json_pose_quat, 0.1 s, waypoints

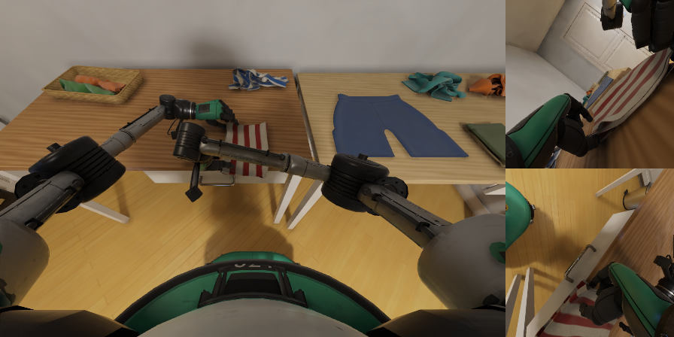R 414 87 847, 33 -61 -72, 24 79 -56, 15, tips 15 26 124, 15 68 126, 7 44 74, -10 40 66, -21 39 59. L 601 79 849, 20 -61 -76, 14 79 -60, 14, tips 15 -26 124, 15 -68 125, 6 -43 74, -10 -40 66, -22 -39 60. Base. Head 0 52. Camera 117 0 1306, 53 0 -85, 0 -100 0
{"right": {"position": [0.414, 0.087, 0.847], "rotation": [0.198, 0.063, 0.925, -0.319], "gripper": 0.015, "thumb": [0.015, 0.026, 0.124], "index": [0.015, 0.068, 0.126], "middle": [0.007, 0.044, 0.074], "ring": [-0.010, 0.040, 0.066], "little": [-0.021, 0.039, 0.059]}, "left": {"position": [0.601, 0.079, 0.849], "rotation": [0.118, 0.034, 0.939, -0.323], "gripper": 0.014, "thumb": [0.015, -0.026, 0.124], "index": [0.015, -0.068, 0.125], "middle": [0.006, -0.043, 0.074], "ring": [-0.010, -0.040, 0.066], "little": [-0.022, -0.039, 0.060]}, "base": [0.000, 0.000, 0.000], "head": [-0.001, 0.906]}

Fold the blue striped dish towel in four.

{"right": {"position": [0.412, 0.106, 0.856], "rotation": [0.199, 0.062, 0.926, -0.316], "gripper": 0.019, "thumb": [0.015, 0.023, 0.124], "index": [0.015, 0.070, 0.126], "little": [-0.021, 0.040, 0.059]}, "left": {"position": [0.602, 0.099, 0.859], "rotation": [0.120, 0.037, 0.939, -0.321], "gripper": 0.018, "thumb": [0.015, -0.024, 0.124], "index": [0.015, -0.070, 0.125], "little": [-0.021, -0.039, 0.059]}, "head": [0.015, 0.894]}
